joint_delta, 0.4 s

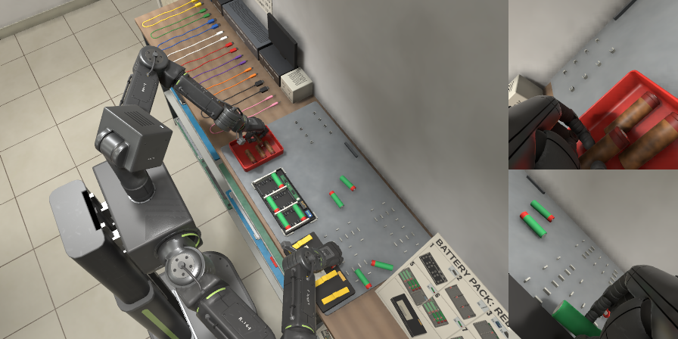R joints 101 80 -125 136 30 -51 73, 432 -268 103, 10 1 -99, 99 10 10, 6, tips 13 26 104, 13 52 105, 5 38 52, -9 35 47, -18 35 43. L joints 92 63 -123 120 31 -51 85, 479 254 37, -1 0 -100, -100 -1 1, 7, tips 15 -25 90, 15 -52 91, 5 -37 52, -9 -35 47, -18 -35 43. Torso joints 709. Base. Camera 103 -617 1370, 19 49 -85, 88 -47 -7

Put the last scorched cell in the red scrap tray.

R500501500501500499500494t501511497i502489496m500500500r500500500l500500500 L467492502479463515521493t500494497i501506497m500500500r500500500l500500500 B500500500
